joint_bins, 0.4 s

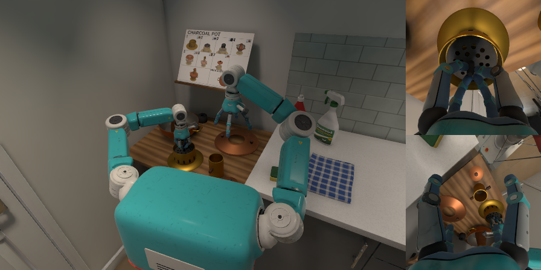R joints 117 30 -56 74 111 -116 -13, 418 -31 343, 0 0 -100, 0 100 0, 126, tips 0 -73 123, 72 0 123, 0 72 123, -72 0 123. L joints 89 63 -74 98 -84 90 -33, 499 260 103, 2 3 -100, 6 -100 -3, 11, tips 0 12 122, 21 0 123, 0 -12 123, -9 0 122. Torso joints 338. Base. Camera -384 -229 882, 75 31 -58, 35 -94 -6

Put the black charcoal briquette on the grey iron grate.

128 128 128 128 128 128 128 255 128 128 128 128 128 128 128 128 128 128 128 128 134 129 131 126 133 135 127 87 128 137 128 131 128 128 128 120 129 119 128 128 128 128 128 128
